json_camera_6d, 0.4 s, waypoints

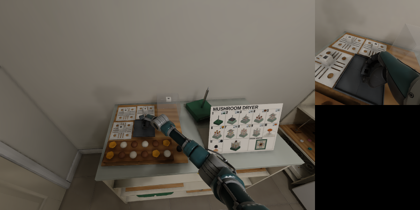R -88 143 833, -46 65 60, -4 -69 72, 23, tips 15 29 124, 24 67 125, 6 67 126, -9 40 61, -21 40 55. Base. Head 2 43. Camera 734, 0 -73 -68
{"arm": {"position": [-0.088, 0.143, 0.833], "rotation": [-0.886, -0.309, -0.345, -0.040, -0.691, 0.722], "gripper": 0.023, "thumb": [0.015, 0.029, 0.124], "index": [0.024, 0.067, 0.125], "middle": [0.006, 0.067, 0.126], "ring": [-0.009, 0.040, 0.061], "little": [-0.021, 0.040, 0.055]}, "base": [0.000, 0.000, 0.000], "head": [0.040, 0.750]}

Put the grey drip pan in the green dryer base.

{"arm": {"position": [-0.087, 0.130, 0.821], "rotation": [-0.887, -0.297, -0.353, -0.056, -0.690, 0.722], "gripper": 0.008, "thumb": [0.016, 0.048, 0.118], "index": [0.023, 0.058, 0.123], "middle": [0.005, 0.056, 0.122], "ring": [-0.009, 0.041, 0.057], "little": [-0.021, 0.041, 0.052]}, "base": [0.000, 0.000, 0.000], "head": [0.040, 0.750]}
